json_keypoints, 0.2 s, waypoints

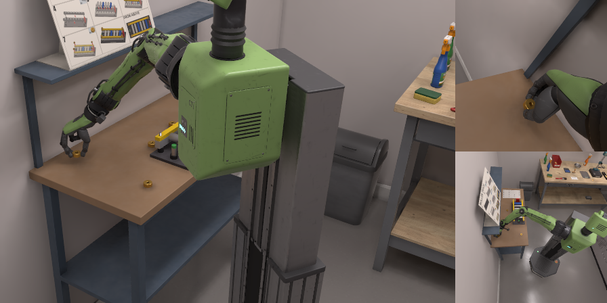R 221 -703 37, 0 0 -100, 89 -46 0, 21, tips 15 28 124, 23 64 126, 6 64 125, -10 42 57. Base. Camera 522 933 964, -40 -77 -49, -90 43 5
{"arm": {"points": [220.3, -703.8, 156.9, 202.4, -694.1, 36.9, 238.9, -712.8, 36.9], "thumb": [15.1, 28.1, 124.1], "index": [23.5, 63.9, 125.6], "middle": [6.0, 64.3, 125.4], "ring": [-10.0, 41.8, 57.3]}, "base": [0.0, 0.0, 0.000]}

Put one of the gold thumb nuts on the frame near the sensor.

{"arm": {"points": [219.8, -702.6, 184.6, 208.4, -696.4, 64.6, 232.1, -708.5, 64.6], "thumb": [15.8, 37.4, 121.9], "index": [22.8, 59.2, 124.4], "middle": [6.0, 58.8, 123.3], "ring": [-10.0, 42.6, 55.5]}}
